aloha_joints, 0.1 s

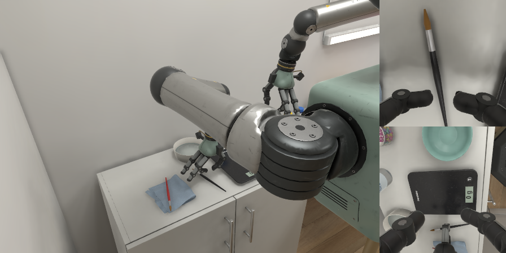R joints 131 38 -123 115 -61 20 -13, 519 -162 1054, 14 14 -98, -99 2 -14, 40, tips 0 -29 145, 23 103 129, 0 28 146, -23 102 129. L joints 96 13 -118 85 -70 6 -108, 552 101 839, 0 11 -99, 1 -99 -11, 19, tips 0 20 129, 23 -102 129, 0 -17 130, -23 -101 130. Torso joints 728. Camera -175 542 1510, 78 -39 -49, -48 -88 -5
[1.684, 0.231, -2.065, 1.483, -1.219, 0.108, -1.885, 0.15, 0.000, 0.020, 0.129, 0.023, -0.102, 0.129, 0.000, -0.017, 0.130, -0.023, -0.101, 0.130, 2.285, 0.668, -2.146, 2.014, -1.060, 0.348, -0.228, 0.31, 0.000, -0.029, 0.145, 0.023, 0.103, 0.129, 0.000, 0.028, 0.146, -0.023, 0.102, 0.129, 0.728]

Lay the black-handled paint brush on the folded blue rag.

[1.671, 0.230, -2.060, 1.468, -1.234, 0.107, -1.823, 0.16, 0.000, 0.019, 0.129, 0.023, -0.103, 0.129, 0.000, -0.017, 0.130, -0.023, -0.103, 0.129, 2.285, 0.667, -2.146, 2.013, -1.060, 0.348, -0.228, 0.31, 0.000, -0.029, 0.145, 0.023, 0.103, 0.129, 0.000, 0.028, 0.146, -0.023, 0.103, 0.129, 0.728]
